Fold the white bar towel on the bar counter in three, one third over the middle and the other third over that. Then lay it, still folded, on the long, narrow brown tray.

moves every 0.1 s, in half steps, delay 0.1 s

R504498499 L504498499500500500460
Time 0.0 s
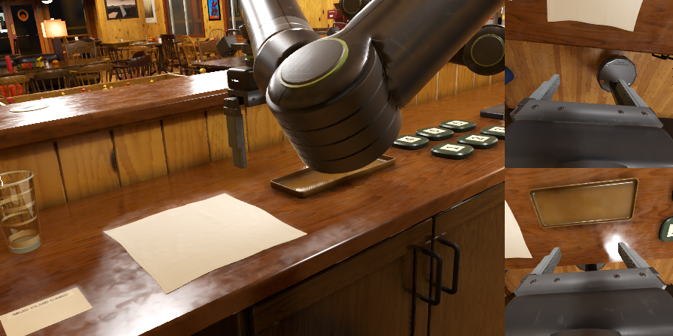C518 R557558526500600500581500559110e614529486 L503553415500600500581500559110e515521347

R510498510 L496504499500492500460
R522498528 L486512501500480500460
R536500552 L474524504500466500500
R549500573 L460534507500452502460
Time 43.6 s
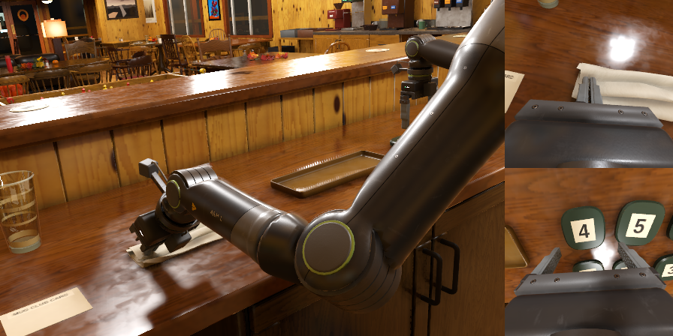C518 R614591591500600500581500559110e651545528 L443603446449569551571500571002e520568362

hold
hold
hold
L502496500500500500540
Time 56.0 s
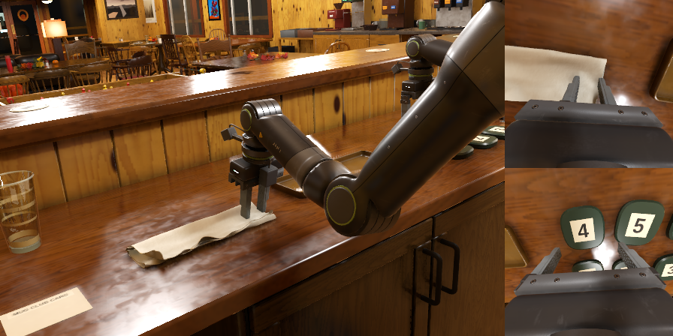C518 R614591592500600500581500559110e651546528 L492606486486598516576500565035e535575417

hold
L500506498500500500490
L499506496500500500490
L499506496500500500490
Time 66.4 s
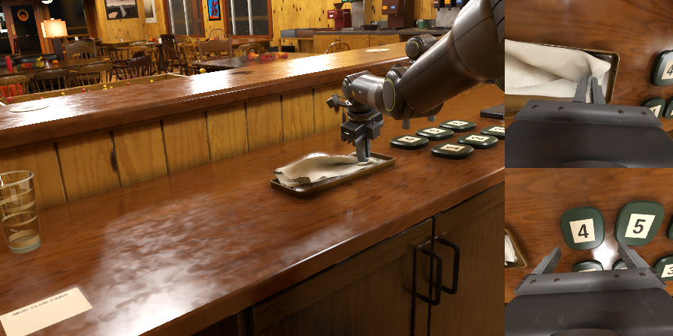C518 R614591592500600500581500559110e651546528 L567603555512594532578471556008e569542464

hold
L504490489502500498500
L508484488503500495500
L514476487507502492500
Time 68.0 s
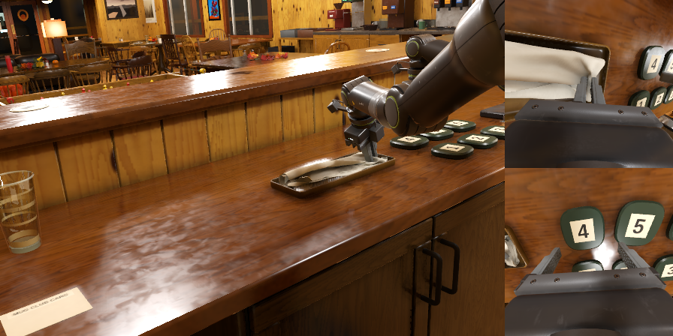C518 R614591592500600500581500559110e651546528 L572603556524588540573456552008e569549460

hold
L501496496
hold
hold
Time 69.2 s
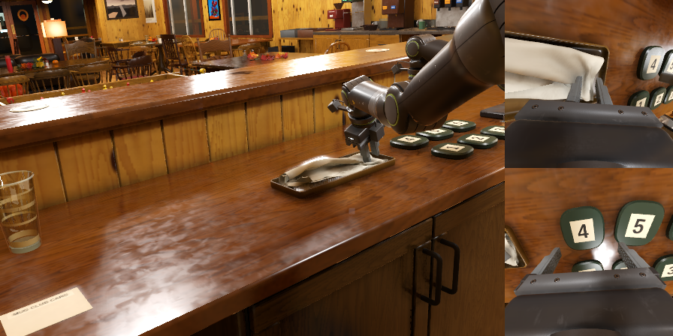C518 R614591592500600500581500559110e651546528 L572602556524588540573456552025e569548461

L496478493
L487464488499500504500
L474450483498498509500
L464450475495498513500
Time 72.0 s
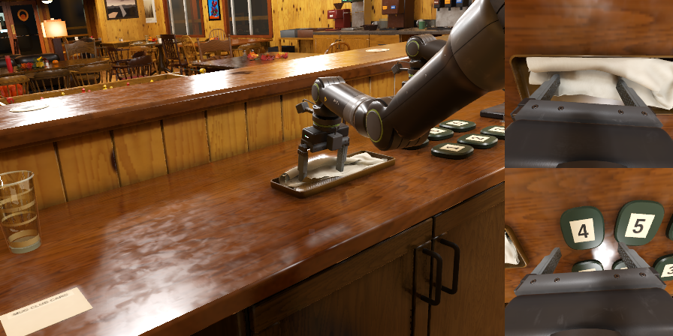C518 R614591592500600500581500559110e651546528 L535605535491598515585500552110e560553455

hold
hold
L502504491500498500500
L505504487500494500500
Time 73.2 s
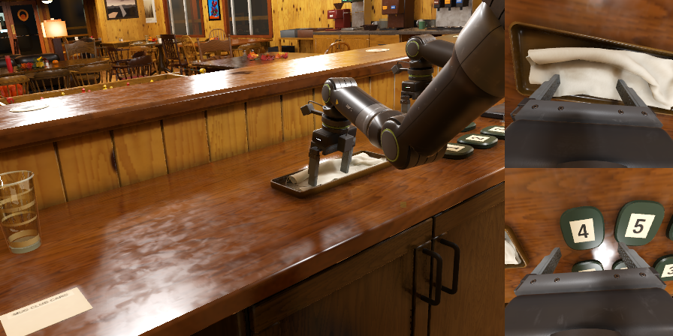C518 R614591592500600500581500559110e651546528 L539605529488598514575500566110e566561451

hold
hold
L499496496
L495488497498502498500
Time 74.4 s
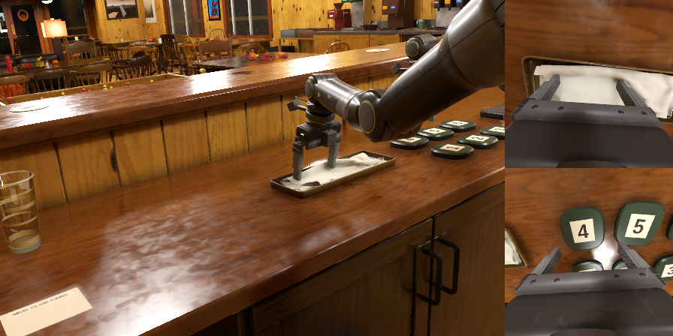C518 R614591592500600500581500559110e651546528 L530603537490599513580500560110e556547458

L493488504
L499476496
L504462489502500502500
L506454482505500503500
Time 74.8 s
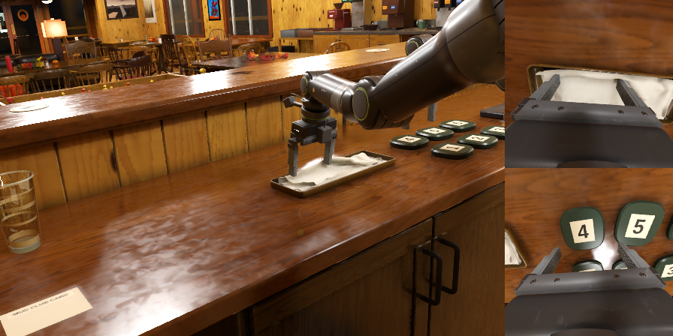C518 R614591592500600500581500559110e651546528 L529599538490599514580500560110e555546459

L508456480505500503500
L508466482503500503500
L504480489
L501494494
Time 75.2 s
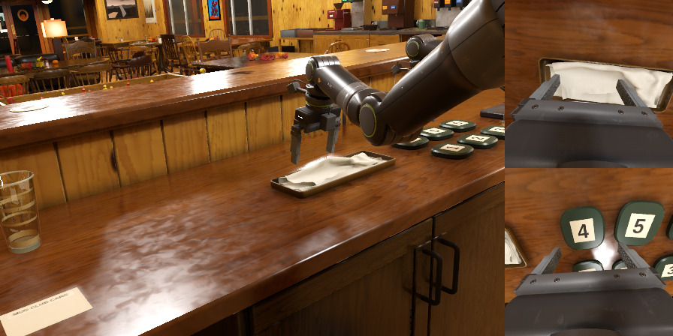C518 R614591592500600500581500559110e651546528 L530592535488598516580500560110e557552456

L499498496
hold
L501498494502500500460
L499500488500498500460
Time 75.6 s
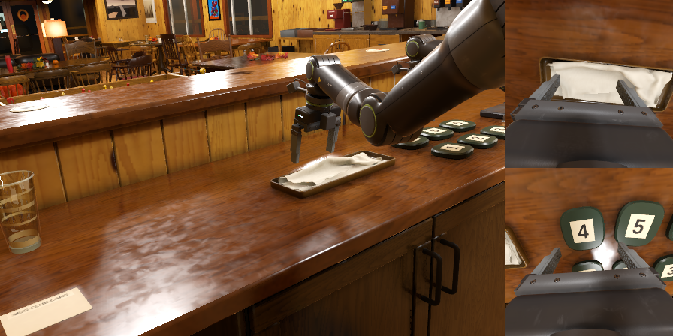C518 R614591592500600500581500559110e651546528 L530592535488598516580500560110e557552456

L498502480498494498460
L493506469497490497500
L492510461497488497460
L491510459497488497460
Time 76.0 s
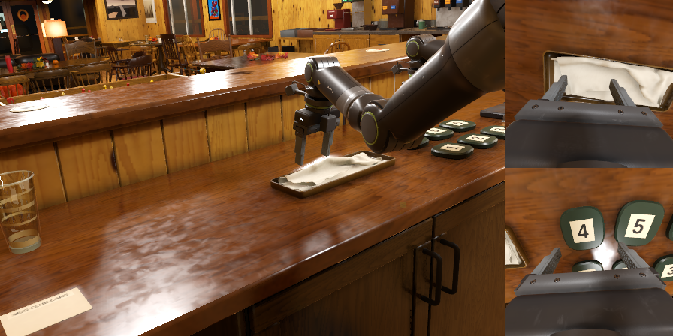C518 R614591592500600500581500559110e651546528 L529593530488598514576500565069e557556453

L491508459497488497465
L491510459497488497500
L493512460495488497500
L492518465498490498500
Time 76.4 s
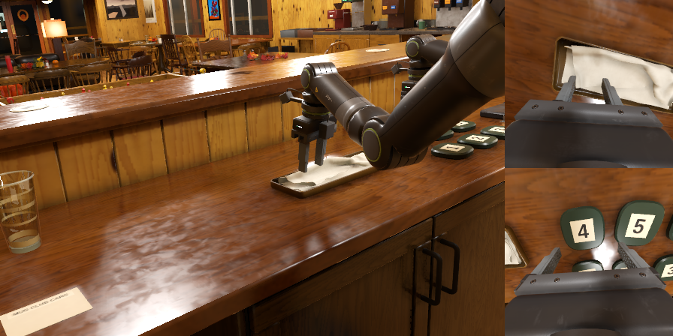C518 R614591592500600500581500559110e651546528 L527596521490599510570500572035e557561449

L494526471498494498500
L496532480
L497532488
L499524494
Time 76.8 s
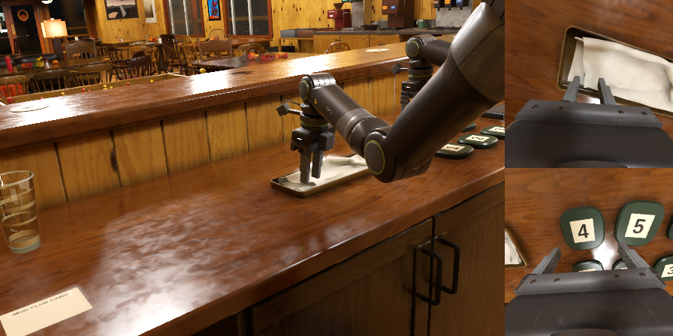C518 R614591592500600500581500559110e651546528 L526603517490599509568500573034e557565445

L499514496
hold
hold
hold
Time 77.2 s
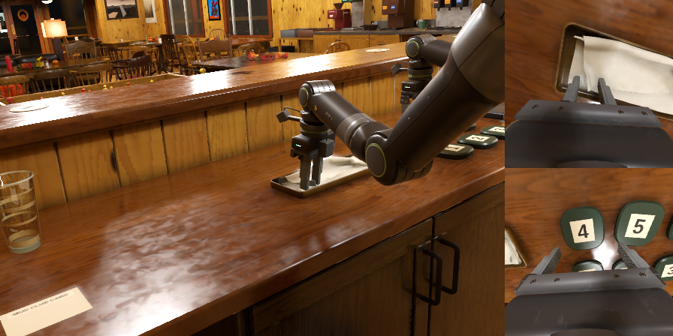C518 R614591592500600500581500559110e651546528 L526604517490599509568500573034e557565445

L504498501500498500490
L507498505500498500490
L510498506502500500490
L510498506
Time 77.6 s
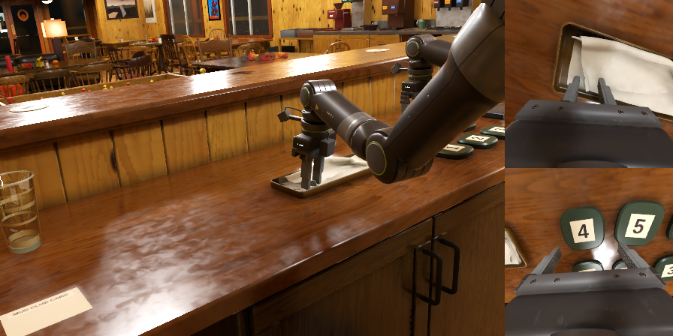C518 R614591592500600500581500559110e651546528 L527605519490599509567500574034e558565446

L507498503
L502498500500500500490
L502498498500500500490
L502498498500500500492
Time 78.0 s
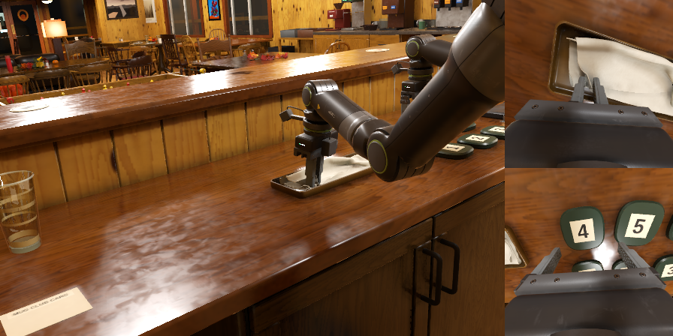C518 R614591592500600500581500559110e651546528 L528605520490599509567500574015e558564446

L502498498500500500493
L499498496500500500495
L499498496
hold
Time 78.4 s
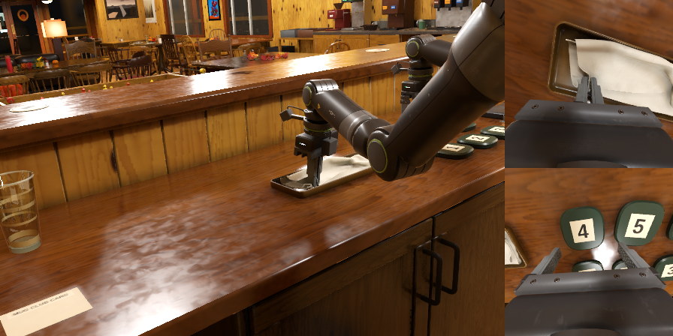C518 R614591592500600500581500559110e651546528 L528604520490599509567500574005e558564446

hold
hold
hold
hold
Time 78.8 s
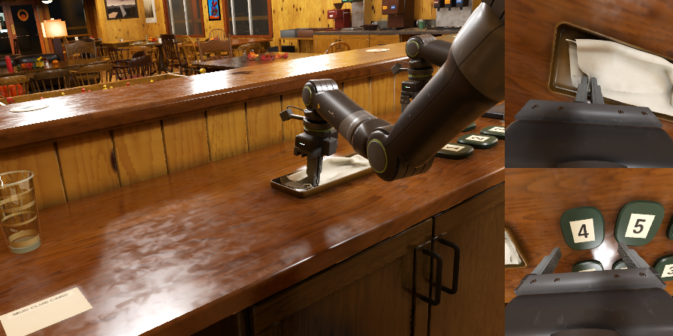C518 R614591592500600500581500559110e651546528 L528604520490599509567500574003e558564446

hold
hold
L497494495500502500500
L494488489
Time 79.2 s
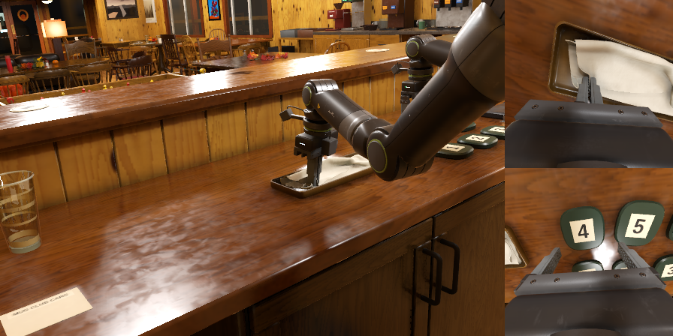C518 R614591592500600500581500559110e651546528 L528604520490599509568500574003e558564446

L488484484500504500500
L484484481500506500500
L481486478500508500500
L479490478500508500500
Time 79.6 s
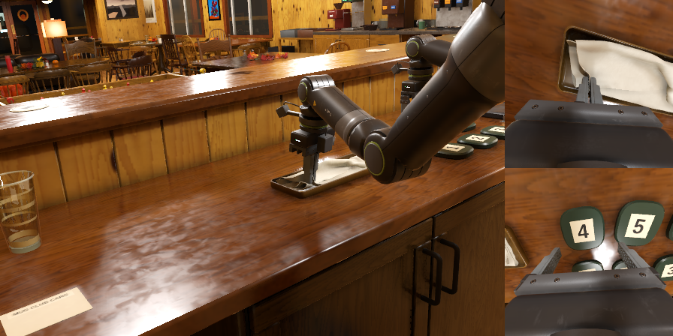C518 R614591592500600500581500559110e651546528 L525601516490599509571500571003e556565444

L481494480500506500500
L486494483500506500500
L492496490
hold
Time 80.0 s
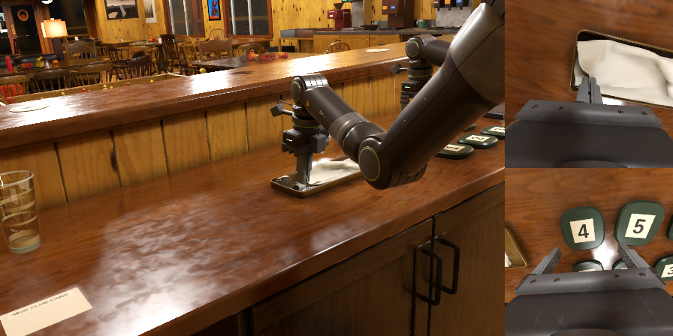C518 R614591592500600500581500559110e651546528 L521600513491599510574500568003e554566443

hold
hold
hold
L506500501
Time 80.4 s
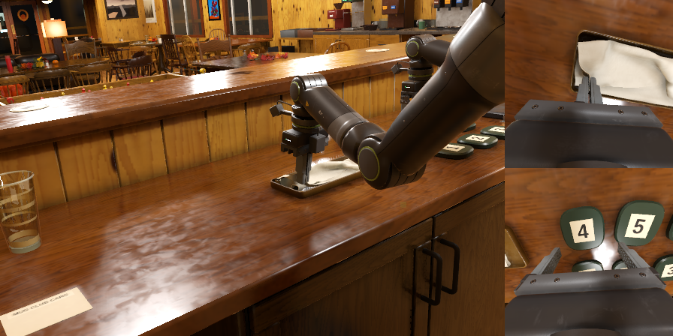C518 R614591592500600500581500559110e651546528 L521600514491599509574500568003e554566443

L511502506502498500500
L517506511502496500500
L517508513500494500500
L517508513500494500500
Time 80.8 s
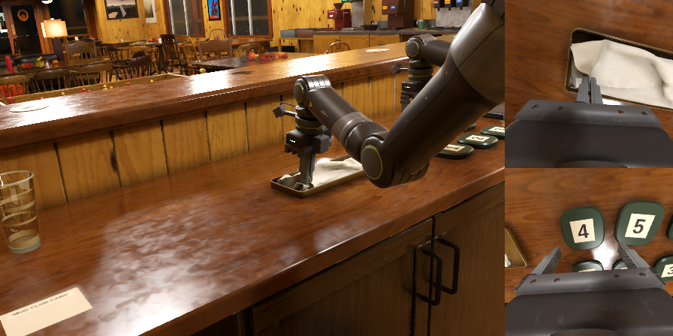C518 R614591592500600500581500559110e651546528 L524602516491599509572500570003e556565444

L515508511500494500500
L512508508
L509506504502496500500
hold
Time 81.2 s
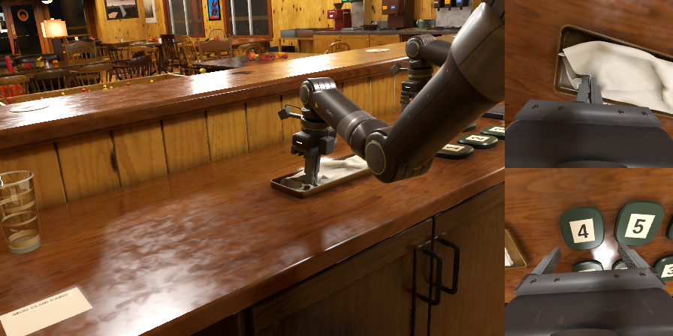C518 R614591592500600500581500559110e651546528 L527604519490599509569500572003e558565446

hold
hold
hold
hold
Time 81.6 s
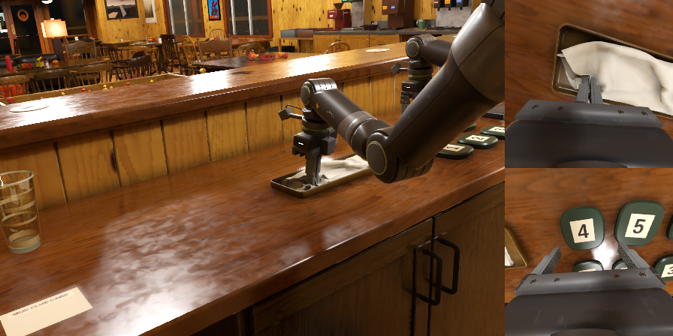C518 R614591592500600500581500559110e651546528 L527604519490599510569500573003e558565446

L500500498
hold
hold
hold
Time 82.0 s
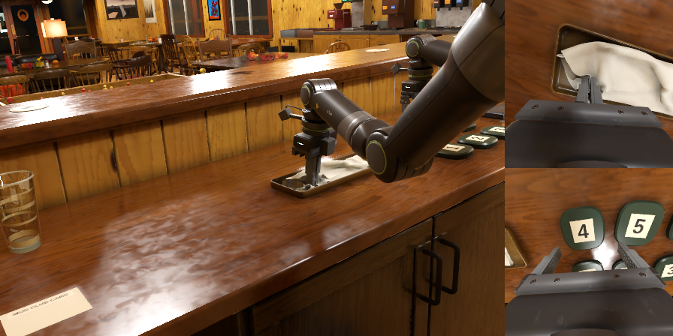C518 R614591592500600500581500559110e651546528 L527604519490599509569500573003e558565446

L499500496500500500515
hold
hold
hold
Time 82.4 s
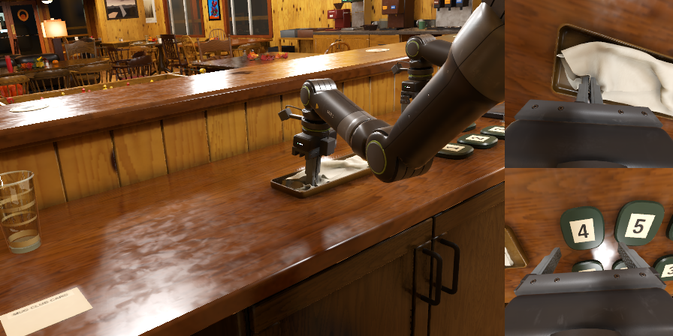C518 R614591592500600500581500559110e651546528 L527604519490599509569500573007e558564446

hold
hold
L502492498
L502482498500502502500
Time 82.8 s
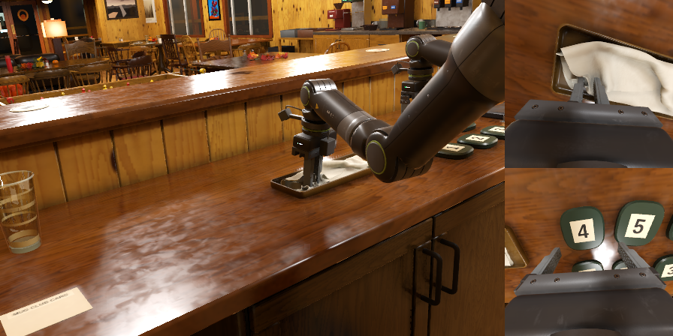C518 R614591592500600500581500559110e651546528 L527604519490599509569500573018e558564446

L503472497500506502500
L507462496502506502500
L505460497502506502500
L503470497
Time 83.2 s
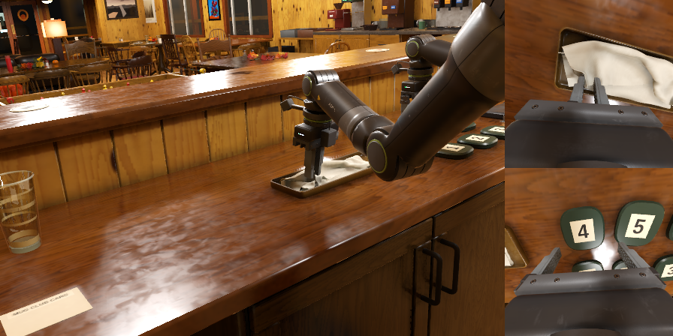C518 R614591592500600500581500559110e651546528 L528597519489599511572500570018e558564447

L502482498500502500500
L501492496
hold
hold
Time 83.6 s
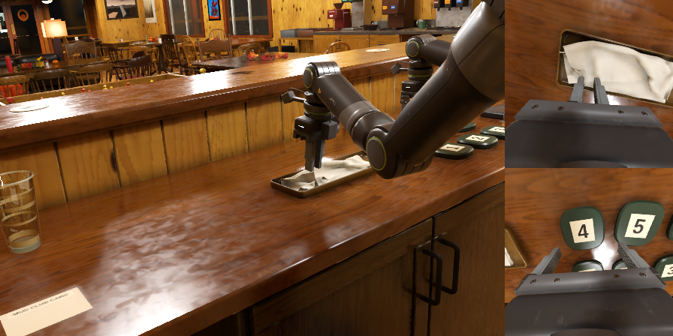C518 R614591592500600500581500559110e651546528 L528594519489599511572500569018e558563447

R488496484500488502460
R473496471503474503460
R456496456503458505460
R446494448504446507500
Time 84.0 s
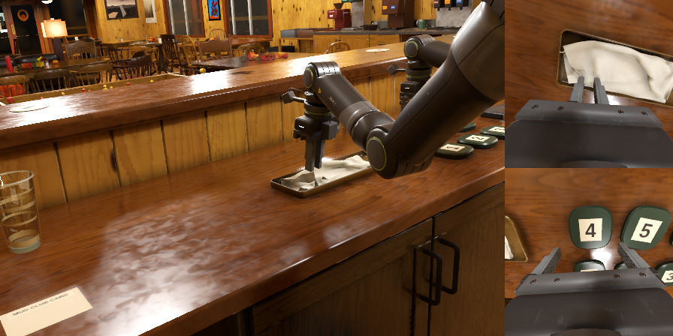C518 R608591587497600501568501573100e650550526 L528594519489599511572500569018e558563447

R443494443504442507460
R441494443504442507460
R441496443502442508460
R441496443502444508460
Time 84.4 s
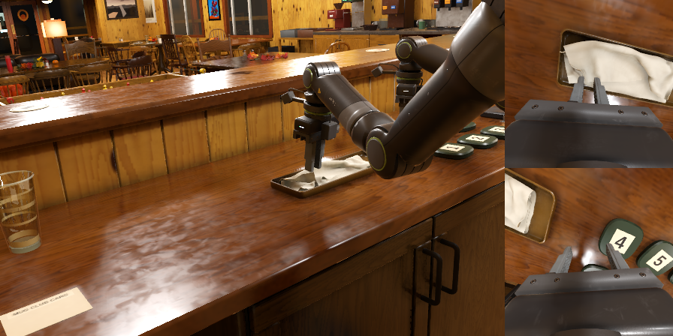C518 R595590575491600501530502595050e645556520 L528594519489599511572500569018e558563447

R442496441504444507460
R442496441504442507473
R439502437502442508500
R437508434499442506500
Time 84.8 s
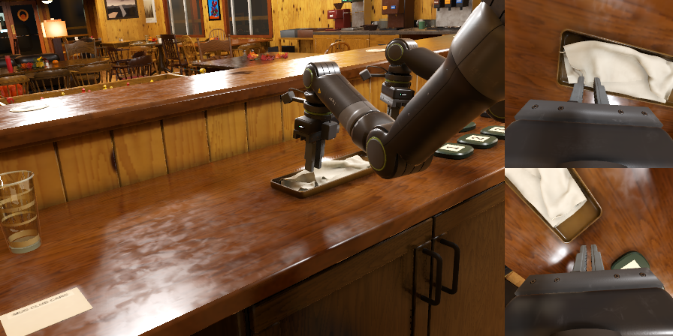C518 R582590563486599498486500599008e638560513 L528594519489599511572500569018e558563447

R434512432497442507500
R437516436497444507500
R447530444497456507500
R459540454497468505500 L502498498
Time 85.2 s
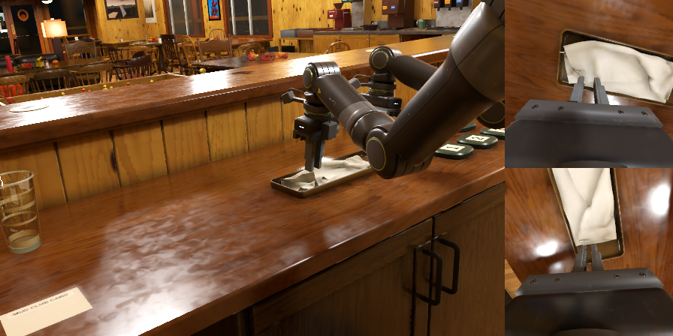C518 R569595550483598490448500586008e629561506 L528594519489599511572500569018e558563447

R477546470498484502500
R491544486500496502500
R499532494
R500516498
